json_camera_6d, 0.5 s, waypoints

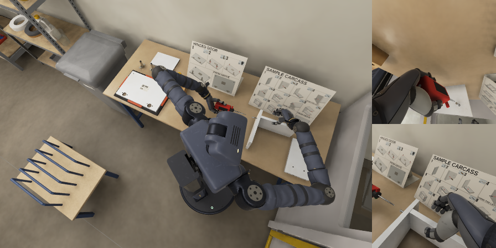R 547 -36 1169, -27 21 94, 28 -92 29, 49, tips 15 15 124, 21 79 126, 4 79 125, -13 80 122, -27 82 110. L 264 -116 1320, 91 34 -23, 9 -71 -69, 35, tips 16 -22 124, 24 -72 126, 5 -73 126, -12 -62 120, -27 -67 109. Base. Camera 1282, -11 -40 -91
{"right": {"position": [0.547, -0.036, 1.169], "rotation": [-0.921, -0.339, -0.192, 0.277, -0.916, 0.291], "gripper": 0.049, "thumb": [0.015, 0.015, 0.124], "index": [0.021, 0.079, 0.126], "middle": [0.004, 0.079, 0.125], "ring": [-0.013, 0.080, 0.122], "little": [-0.027, 0.082, 0.110]}, "left": {"position": [0.264, -0.116, 1.320], "rotation": [0.404, -0.610, 0.682, 0.093, -0.715, -0.693], "gripper": 0.035, "thumb": [0.016, -0.022, 0.124], "index": [0.024, -0.072, 0.126], "middle": [0.005, -0.073, 0.126], "ring": [-0.012, -0.062, 0.120], "little": [-0.027, -0.067, 0.109]}, "base": [0.000, 0.000, 0.000]}

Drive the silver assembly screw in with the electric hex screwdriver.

{"right": {"position": [0.548, -0.036, 1.169], "rotation": [-0.919, -0.342, -0.194, 0.279, -0.915, 0.292], "gripper": 0.049, "thumb": [0.015, 0.015, 0.124], "index": [0.021, 0.079, 0.126], "middle": [0.004, 0.079, 0.126], "ring": [-0.013, 0.080, 0.122], "little": [-0.027, 0.082, 0.110]}, "left": {"position": [0.276, -0.110, 1.316], "rotation": [0.402, -0.611, 0.682, 0.090, -0.715, -0.694], "gripper": 0.020, "thumb": [0.022, -0.068, 0.103], "index": [0.021, -0.042, 0.115], "middle": [0.005, -0.055, 0.119], "ring": [-0.013, -0.062, 0.120], "little": [-0.027, -0.067, 0.109]}, "base": [0.000, 0.000, 0.000]}
